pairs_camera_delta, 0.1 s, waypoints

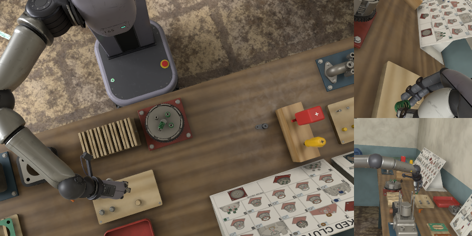R -184 215 1023, 0 12 99, 97 24 -3, 9, tips 13 27 104, 20 48 105, 5 50 105, -9 35 49. Base. Camera 1122, 0 -11 -99

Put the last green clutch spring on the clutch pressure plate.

position x=+23 y=-39 z=-16 rotation rx=+0.0 ry=-1.3 rz=-11.7 grip=-9 thumb thumb_x=+1 thumb_y=+8 thumb_z=-2 index index_x=+0 index_y=-3 index_z=+0 middle middle_x=+0 middle_y=-4 middle_z=-1 ring ring_x=+0 ring_y=+0 ring_z=+0 | base forward=+0 left=+0 turn_left=+0.0
